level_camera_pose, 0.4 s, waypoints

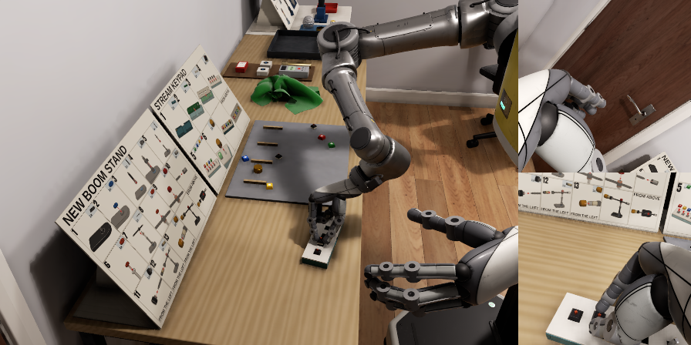R 116 750 803, -18 91 -38, -91 0 42, 1, tips 16 37 134, 18 61 136, 7 47 74, -11 44 66. L 155 406 420, -79 20 58, 57 -10 82, 104, tips 9 10 133, 25 -112 135, 6 -113 135, -11 -113 131. Base. Camera 794, -2 58 82, 100 3 0
R529688451482591462409500542001t500500500i500500500m500500500r500500500 L539602355421520558557490582104t500500500i500500500m500500500r500500500 B500500500

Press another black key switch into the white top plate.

R529689451482591462409500542000t501505499i501495499
